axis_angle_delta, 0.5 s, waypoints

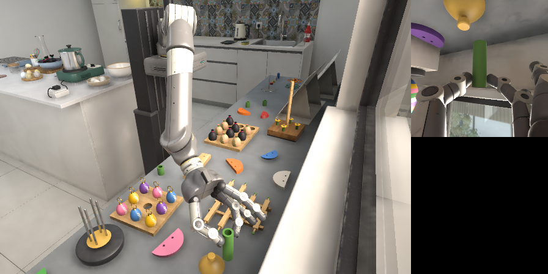R 645 -633 933, 73 -38 -57, 48 88 2, 23, tips 0 -25 176, 30 98 176, 0 22 178, -30 95 176. Base. Camera 840 -1044 1451, -45 76 -48, 87 49 -3

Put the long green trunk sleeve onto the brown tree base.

position: -3.7 18.0 8.6; rotation: 0.02 0.00 1.00 19.4; gripper: 0.8; thumb: 0.0 0.5 -0.1; index: 0.0 0.0 0.0; middle: 0.0 -0.9 -0.3; ring: 0.0 0.0 0.0
base: 0.0 0.0 0.0
